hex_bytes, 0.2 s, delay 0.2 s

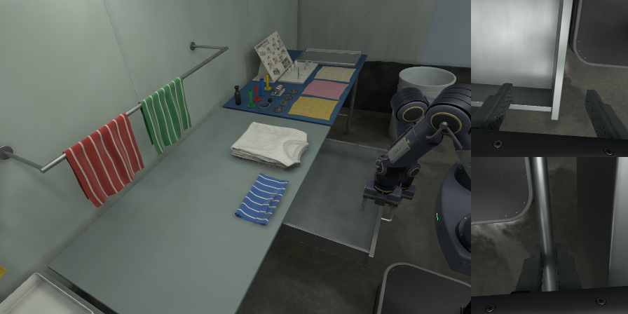R 597 1029 879, -1 100 1, -88 -2 48, 14. L 428 860 709, -1 100 0, 87 1 -49, 80. Base. Camera 1772, -7 61 79, 99 11 0

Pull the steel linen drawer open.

8007BF7FF800800800FFF800800800800800800465800800800
